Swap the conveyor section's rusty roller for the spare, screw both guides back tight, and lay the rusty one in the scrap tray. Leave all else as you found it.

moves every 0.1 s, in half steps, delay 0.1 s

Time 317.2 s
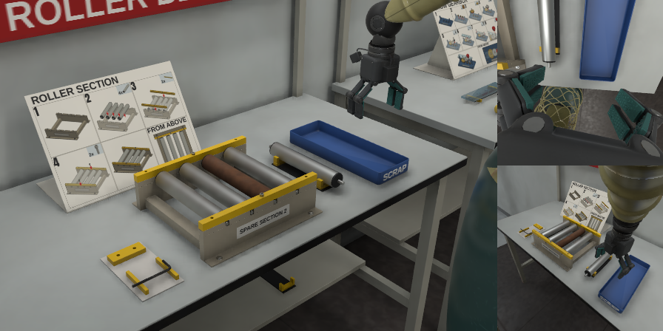C528 R583644601500600500588500547112e667524541

hold
Re512504515
Re533510537
R500500500e544518550
Re548522555
Re547524558
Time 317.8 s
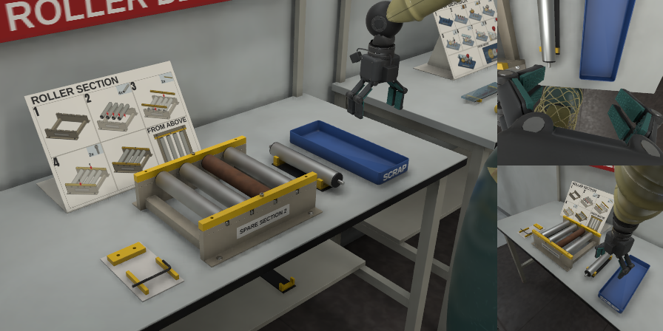C528 R583644601500600500588500547112e672526547

Re545526558
Re543530559
Re542534557
Re540538558
Re538540558
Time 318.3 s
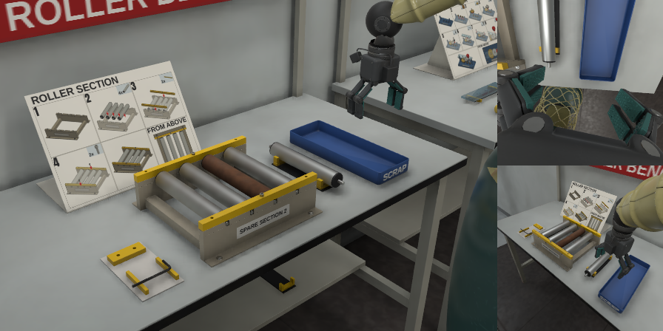C528 R583644601500600500588500547112e684533563

Re536542559
Re534544557
Re531548556
Re530550556
Re527554555
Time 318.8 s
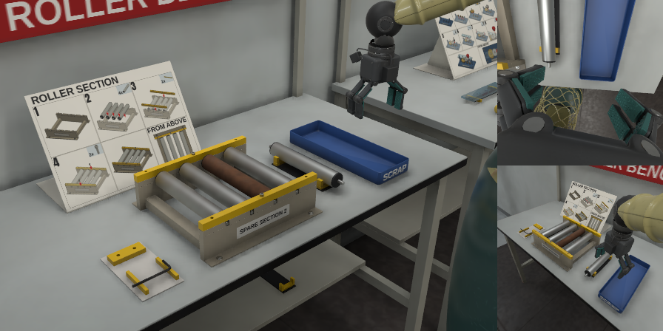C528 R583644601500600500588500547112e694545578

Re525556553
R499502498500500500460e520556551
R487502489500510500460e498530530
R469506475500522500460e468498504
R444510453500536500460e437472482
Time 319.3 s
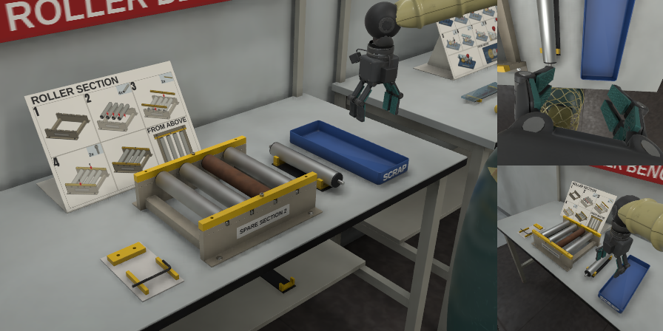C528 R581644600500600500591500542078e698557590

R425514437500548500460e415460469
R420516432500556500467e404458459
R420514434500556500500e403460454
R420514434501556502500e404464449
R418516433501556502500e403466445
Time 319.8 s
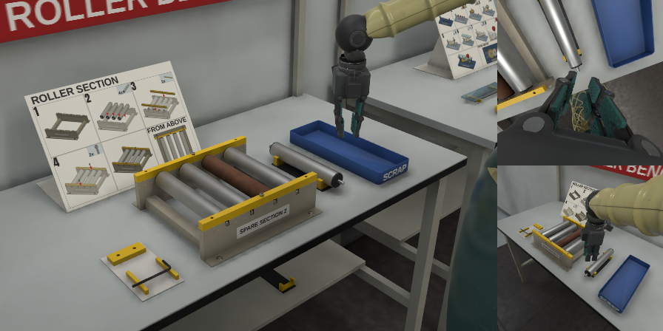C528 R564648585501600501600499502025e676548582

R417516431499556502500e401470440
R419516429499556502500e402474435
R419516429500558500500e403478431
R419516429500558500500e404484426
R416516427501556502500e407488423
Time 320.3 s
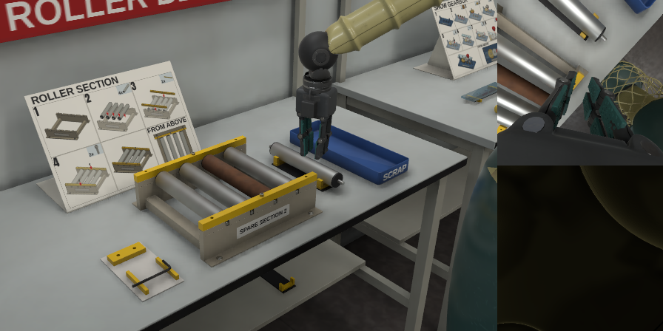C528 R540653564501600500584499446025e649540565

R418516427501556502500e410492420
R421516428501556502500e412498418
R421516430501554502500e416504419
R437518444499542502500
R458520466499526502500e457514472
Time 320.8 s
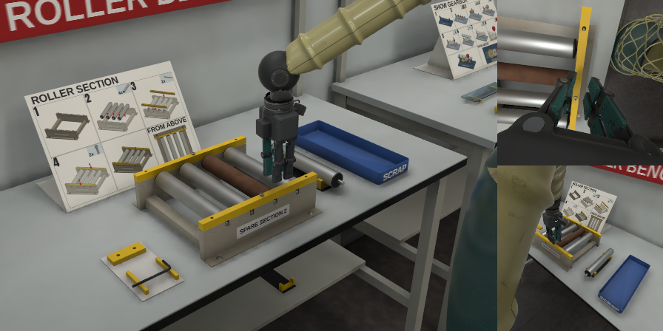C528 R518657545501600501547500412025e624539543

R481518484501512502500e479512499
R495516495501504502500e491508506
Re499502502
hold
hold
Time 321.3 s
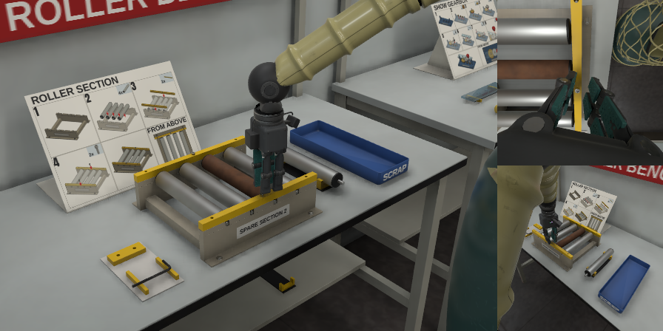C528 R514661542500600501539500408025e617541540

hold
R500504500
R499510498
R498516499e492510510
R498520499e493514520
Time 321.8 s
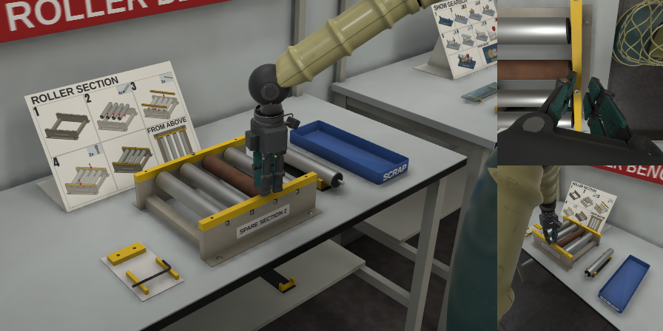C528 R514662542500600501539500408025e617542540

R498518501
R498512501
hold
hold
hold
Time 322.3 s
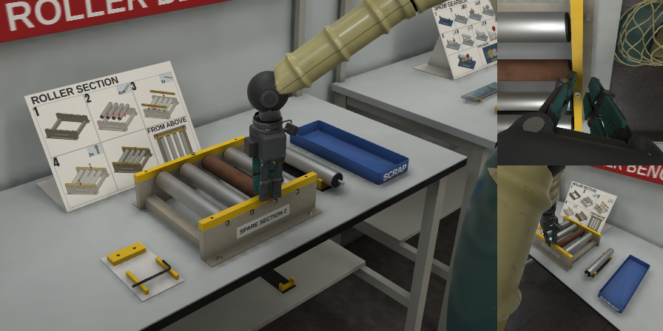C528 R514666542500600501539501408025e615544542

R502500499500500500476
hold
hold
hold
R500500500498492499500
R499500502498454499500
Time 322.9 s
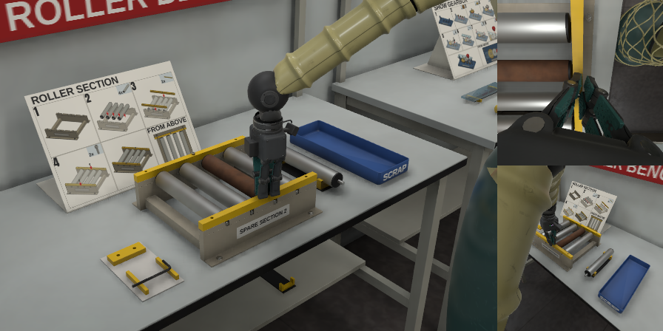C528 R514666542500600501539501408009e615544542

R496500507500410500500e510534576
R491500506500390500500
R489500505498386501500e508554591
R488500503498386501500e505558588
R488500501498386501500e502560578
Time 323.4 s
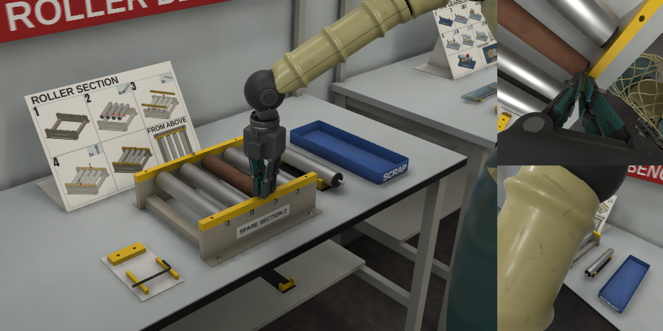C528 R512666544501600501592500460008e617552559

R487500497498386501500e500560570
R488500495498386501500e498562563
R490500492499386502500e497560557
R491500490499386502500e495560551
R493500488498386501500e493558545
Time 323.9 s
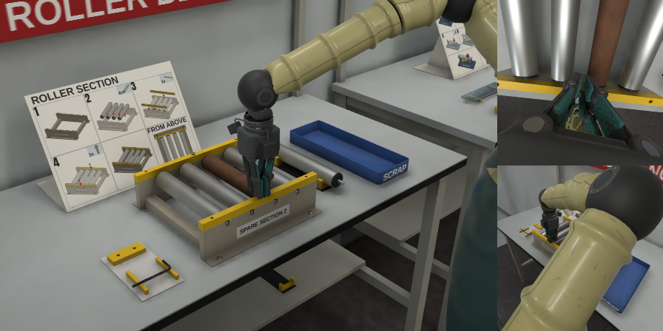C528 R509666543500600501580499560008e617568577

R494502487498386501500e492558541
R496502485498386501500e494556539
R498502486498386501500e495554535
R502502485498388501500e496554532
R505502486498388501500e498554532
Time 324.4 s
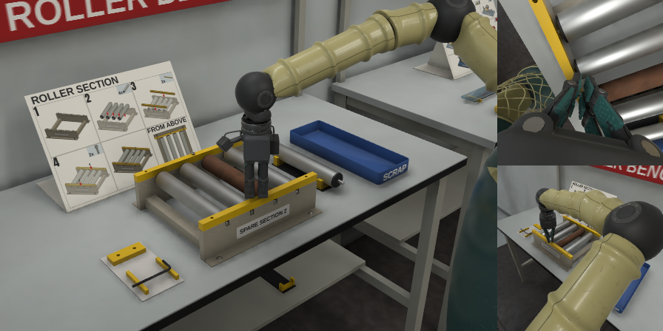C528 R507666540500600501486499599008e615582586

R507502488498386499500e498552530
R510502489498386499500e499550527
R510502491498388499500e500546525
R511502493498390499500e500548525
R511502495498392499500e502544522
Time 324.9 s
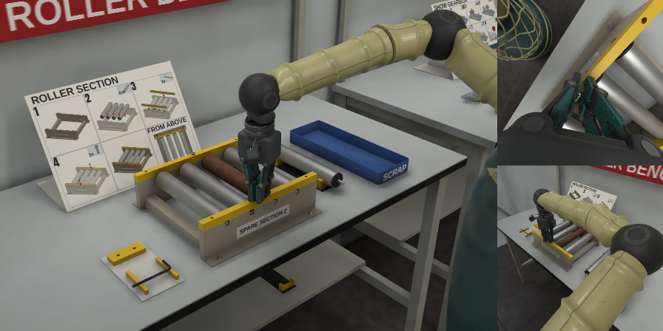C528 R509666538500600501407500538008e615594593

R512502497498392501500e504542522
R510502499498392501500e503542520
R509502502499392498500e503542518
R507502504499392498500e502540516
R506502507498394499500e504536515
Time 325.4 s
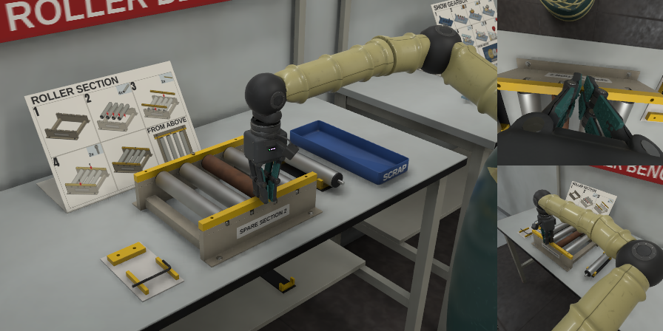C528 R513666538500600501418500443008e616604599

R504502507498396501500e502538514
R504504507500396500500e501536512
R502504508500412500500e500528508
R501504502500450500500
hold
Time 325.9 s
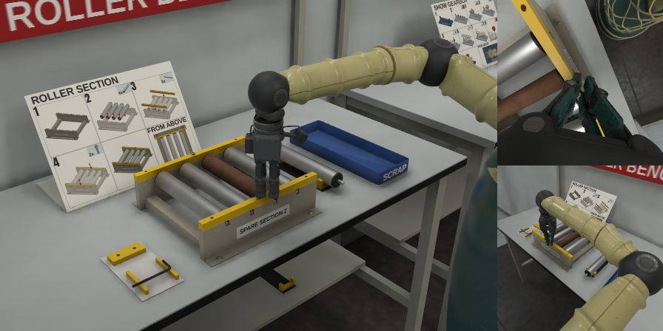C528 R514665541500600500496500400008e617613602

hold
R499504498500500500515
R499504498499500498510
hold
R499502498500500500500
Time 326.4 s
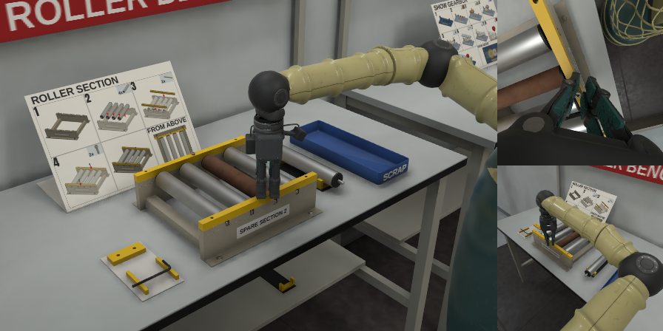C528 R514666541500600500503500400022e617613602

hold
hold
R500500500500502500500
R499500496500534500500e499492498
R498500492500574500500e498482494
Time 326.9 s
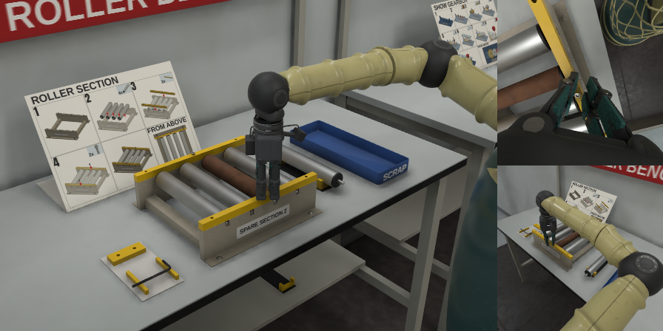C528 R514666541500600500500500400018e617613602

R497500488500596500500e497472490
R495502489500602500500e497470488
R493502489500604500500e496468486
R492502492500606500500e496466485
R490502494500606500500e496466485
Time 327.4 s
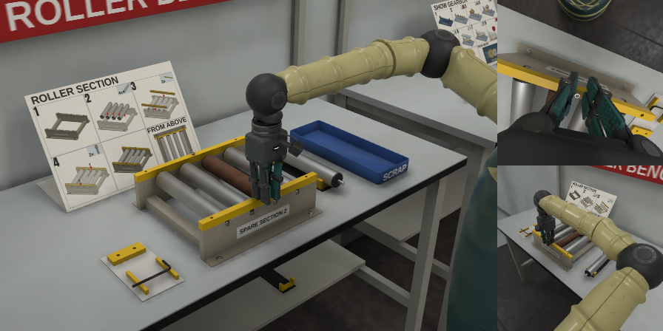C528 R513666538500600500421500439018e616606600

R489502497500606500500e495466483
R487502499500608500500e497464482
R488502503500608500500e497462480
R489502505500606500500e499462482
R489502505500608500500e499460480
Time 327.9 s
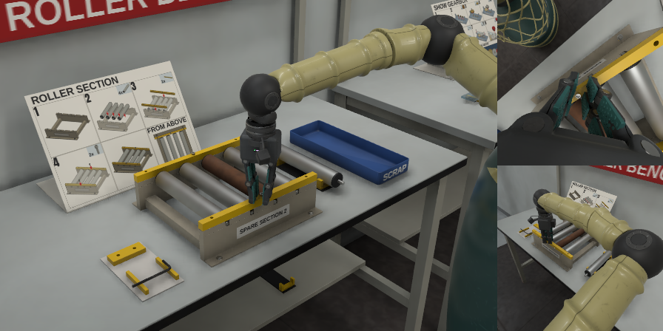C528 R510666537500600500406500533018e615596595

R490500509500610500500e500458477
R492500510500612500500e502458477
R495500512500612500500e503454474
R497500511500612500500e503452472
R499500511500612500500e505454472
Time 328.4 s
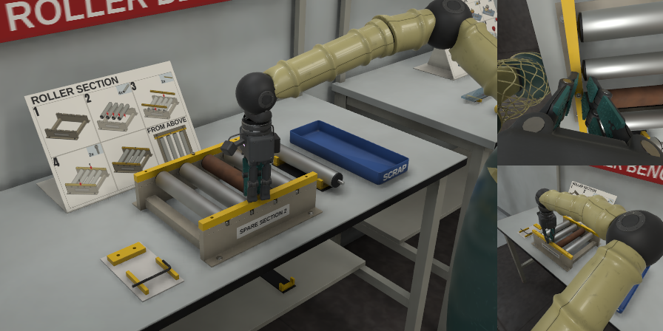C528 R507666540500600500480500598018e615585588

R503502512500612500500e506452469
R505502511500612500500e508450467
R506502509500612500500e507448463
R508502508500614500500e507444457
R512502505500616500500e506442451
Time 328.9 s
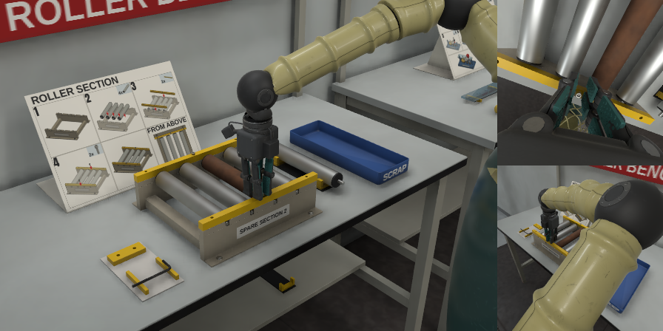C528 R508666543500600500576500565018e617571580

R513502503500618500500e504442445
R512502499500618500500e502442439
R514502496500616500500e500442432
R513502494500616500500e498442422
R510500491500618500500e494446415
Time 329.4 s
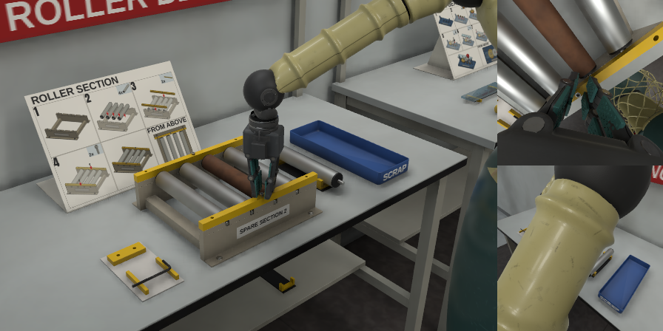C528 R512666544500600500593500463018e618556564

R508500492502604499500e491456422
R505500497502558499500e494474454
R502500499500518500500
R501500502
hold
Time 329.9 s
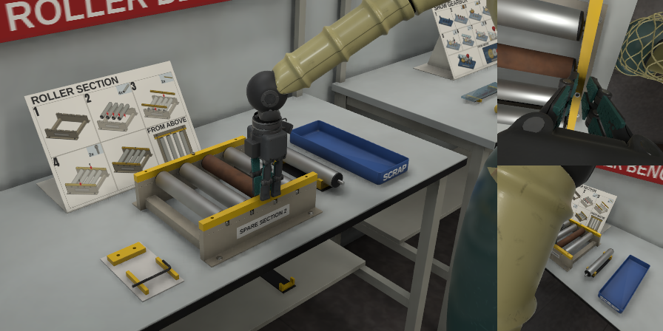C528 R513666542500600500556500417018e616546549

R500500500500500500482
hold
hold
hold
R499500498500484500500
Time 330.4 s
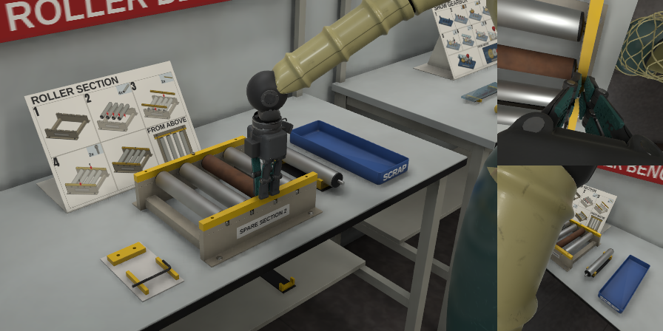C528 R513666543500600500555500417009e616546549

R497500503500444500500e506524544
R493500504500406500500
R491500505498390501500e508552583
R488500503498386501500e504560586
R487498499498386501500e502562578
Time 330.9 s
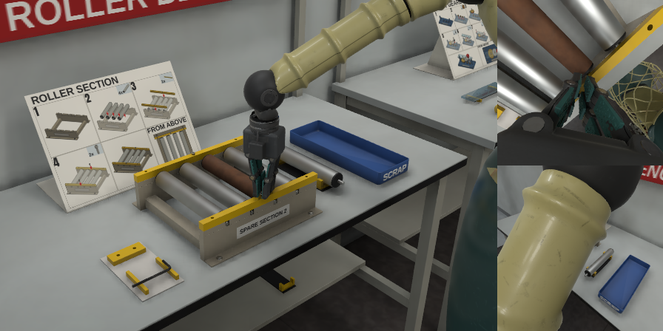C528 R512666544500600501596500471009e618553561

R489498497498388501500e500562568
R488498495498388501500e498560561
R490498492498388501500e496560555
R491498490498386501500e494560549
R493498489498386501500e493560545
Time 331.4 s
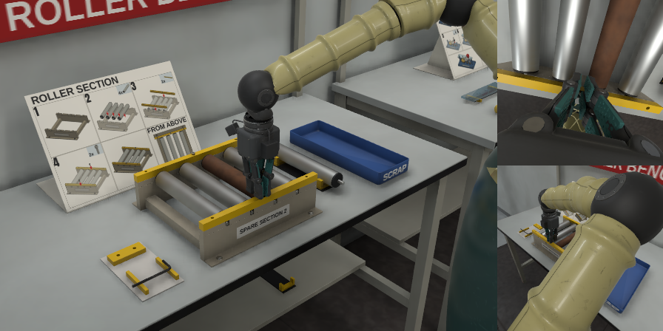C528 R508666543500600501573499568009e617569578

R495498489498388501500e494558541
R497498488498388501500e493556537
R499498488498388501500e495554535
R503498489498388499500e496550530
R505498488498390499500e497548528
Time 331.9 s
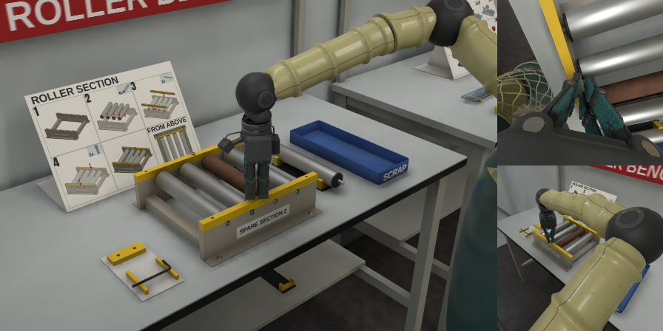C528 R507666540500600501477499597009e615583587

R508498490498390501500e499548527
R508498492498388501500e500546525
R511500493500390500500e500544523
R511500495500392500500e502542522
R512500497499394498500e501542520
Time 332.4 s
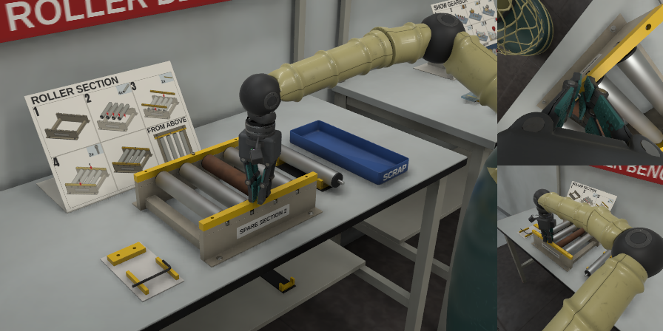C528 R510666538500600500405499530009e615595594

R512500499499394498500e503540518
R513500503499394498500e505536517
R512500505499394498500e505536517
R510500506499394498500e504534515
R508500508500396500500e504534514
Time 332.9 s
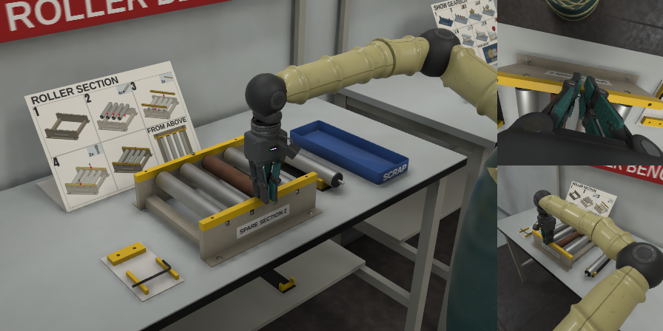C528 R513666538500600500423500436009e616605599

R506500509500398500500e504534514
R505500509499398498500e501530510
R503500510499400498500e500528508
R502500508500422500500e500524506
R501500504500462500500
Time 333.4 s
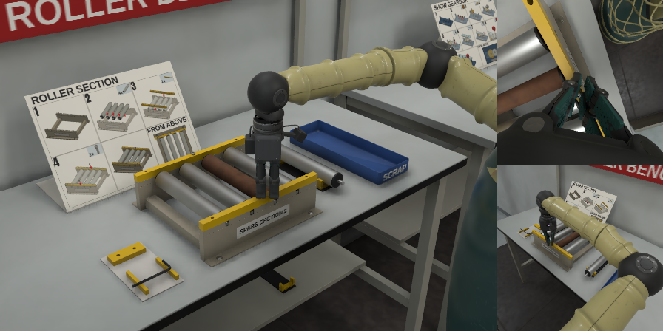C528 R514666541500600500505500400009e617614602

R501500502500490500500
hold
hold
R502500499500502500514
R502500499500502500509
hold
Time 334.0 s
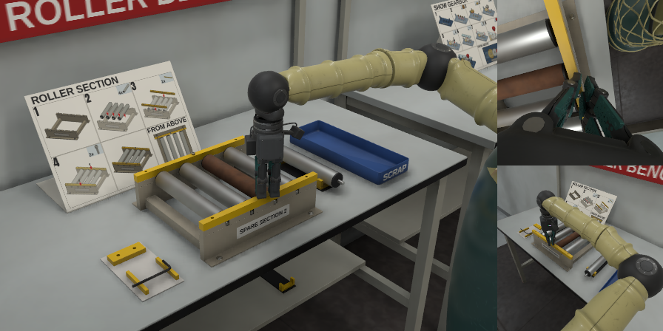C528 R514666541500600500515500401009e617616603

hold
R499500496500522500500
R498500492500562500500e498482494
R499500488500592500500e495478491
R497500488500600500500e497470488
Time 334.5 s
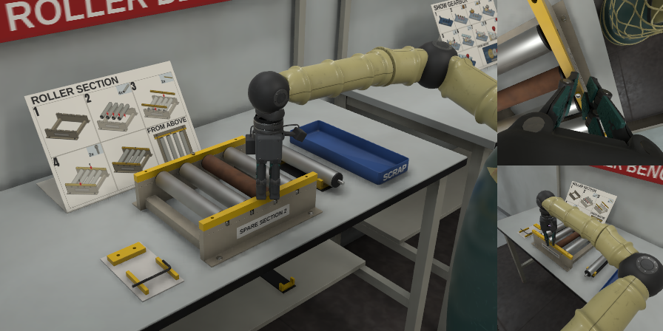C528 R514666541500600500493500400018e617614602

R495500489500602500500e499464488
R493500489500604500500e496468486
R492500492500606500500e496468486
R490500494500606500500e496468485
R489500499500606500500e495464483
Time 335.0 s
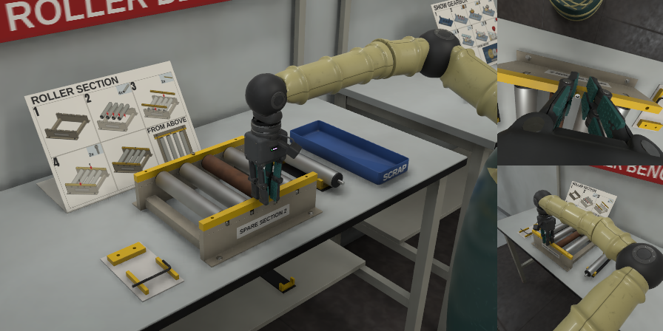C528 R512666538500600500414500449018e616605599

R489500499500606500500e497462482
R488500501500606500500e497464482
R488500503500608500500e497464482
R489500507500610500500e499460480
R490500509500612500500e501458479
